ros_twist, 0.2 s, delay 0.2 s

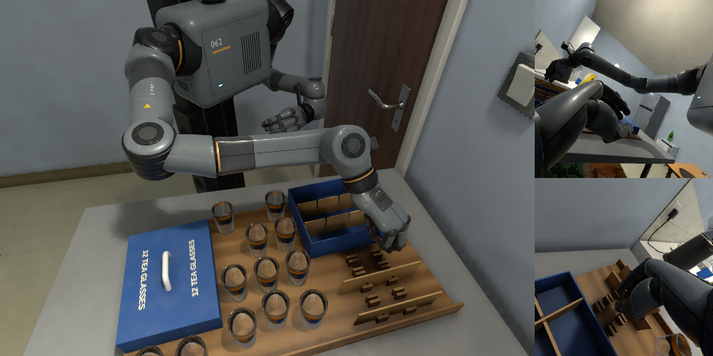R 681 -116 107, 2 3 -100, 100 -7 1, 11, tips 17 33 123, 25 61 125, 6 60 125, -13 40 66. L 244 -10 149, -42 -89 -15, -76 44 -47, 15, tips 17 -31 123, 25 -63 124, 6 -63 124, -14 -63 121. Camera 792 -527 627, -54 50 -68, 71 71 -5

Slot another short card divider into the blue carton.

right_twist: {linear: {x: 0.063, y: -0.072, z: -0.011}, angular: {x: 0.01, y: 0.06, z: -0.84}}
right_gripper: {position: 0.011}
right_thumb: {thumb_x: 0.000, thumb_y: 0.000, thumb_z: 0.000}
right_index: {index_x: 0.000, index_y: 0.000, index_z: 0.000}
right_middle: {middle_x: 0.000, middle_y: 0.000, middle_z: 0.000}
right_ring: {ring_x: 0.000, ring_y: 0.000, ring_z: 0.000}
left_twist: {linear: {x: 0.000, y: 0.000, z: 0.000}, angular: {x: 0.00, y: 0.00, z: 0.00}}
left_gripper: {position: 0.016}
left_thumb: {thumb_x: 0.000, thumb_y: 0.000, thumb_z: 0.000}
left_index: {index_x: 0.000, index_y: 0.000, index_z: 0.000}
left_middle: {middle_x: 0.000, middle_y: 0.000, middle_z: 0.000}
left_ring: {ring_x: 0.000, ring_y: 0.000, ring_z: 0.000}
